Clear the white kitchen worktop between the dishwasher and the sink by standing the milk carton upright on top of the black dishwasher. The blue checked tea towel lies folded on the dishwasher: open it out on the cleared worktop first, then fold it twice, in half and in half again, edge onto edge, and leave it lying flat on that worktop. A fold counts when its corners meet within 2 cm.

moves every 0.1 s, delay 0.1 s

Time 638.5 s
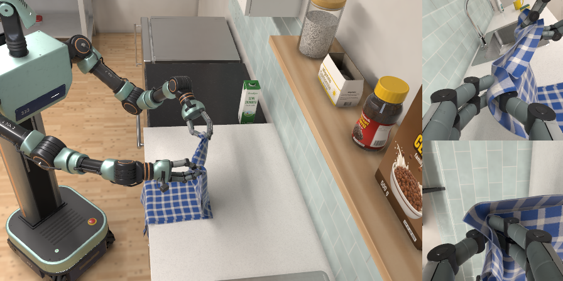C543 R511762490597509521491600498000t500493646i512504648m488505647e382772509 L519760531546534418416548473000t500506646i512494647m488495648e443791615

R491504497499498502500 L487504500501501499500
R492504497 L486504499501502499500
R492504497500498501500 L486504499
R492505498500498501500 L487505500500501499500
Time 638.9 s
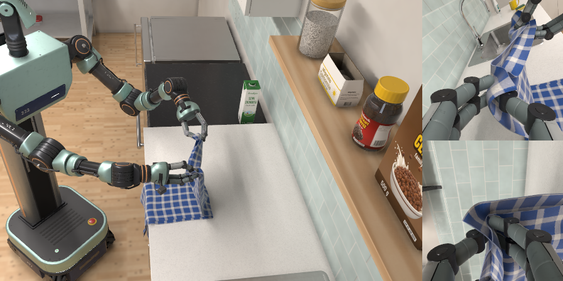C543 R509764489597511522489599497000t500493646i512504648m488505647e381773508 L514762531544534417416549476000t500506646i512494647m488495648e440794616

R492504497500498501500 L487505499500502499500
R492504497500498502500 L486505499501502498500
R492504497 L486504499501502498500
R492504497499498501500 L487504499501502499500
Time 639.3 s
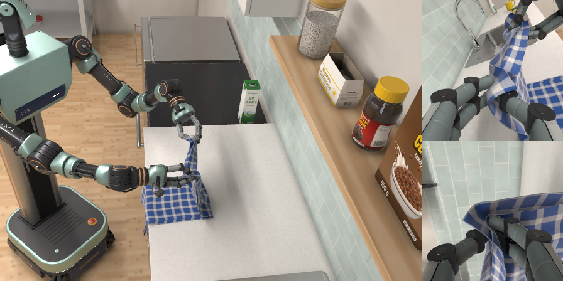C543 R507766488596513525487599497000t500493646i512504648m488505647e380775507 L509765530543534416417551478000t500506646i512494647m488495648e437797617

R492504498499498502500 L487503499501502498500
R493504498500498502500 L487504499501503498500
R493505497500498501500 L487504499501503499500
R493504497499498501500 L488504499501502499500
